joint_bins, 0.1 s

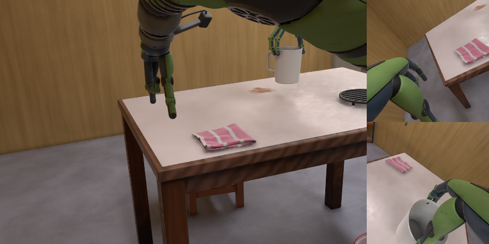R joints 2 49 -79 81 76 95 -133, 536 -609 184, 6 6 -100, 65 76 8, 100, tips 15 -18 144, 23 95 144, 6 98 144. L joints 53 47 80 112 -74 47 15, 605 184 212, 0 0 -100, -77 64 1, 74, tips 15 21 143, 15 -103 143, 6 -33 81. Torso joints 430. Camera 176 857 452, 46 -82 -33, -88 -47 -7

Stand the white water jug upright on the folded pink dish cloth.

116 127 125 138 128 123 128 120 128 129 128 128 128 128 128 128 128 128 128 128 128 128 128 128 160 128 128 128 128 128 128 128 128 128 128
